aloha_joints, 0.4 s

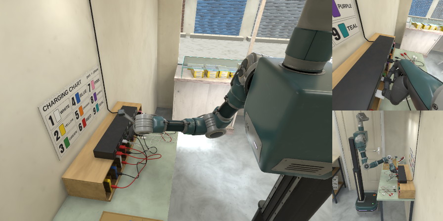R joints 10 23 -20 103 -17 -94 121, 531 -280 130, 51 1 -86, -6 -100 -5, 4, tips 18 33 107, 18 59 109, 6 44 65, -10 42 58, -21 41 52. Torso joints 904. Base. Camera 285 386 731, 8 -84 -54, -99 -12 3
[0.174, 0.410, -0.344, 1.805, -0.305, -1.649, 2.117, 0.04, 0.018, 0.033, 0.107, 0.018, 0.059, 0.109, 0.006, 0.044, 0.065, -0.010, 0.042, 0.058, -0.021, 0.041, 0.052, 0.904, 0.000, 0.000, 0.000]

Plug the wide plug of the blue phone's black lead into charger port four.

[0.177, 0.406, -0.345, 1.788, -0.307, -1.635, 2.120, 0.00, 0.018, 0.038, 0.105, 0.019, 0.054, 0.107, 0.006, 0.044, 0.066, -0.010, 0.042, 0.058, -0.021, 0.041, 0.053, 0.904, 0.000, 0.000, 0.000]
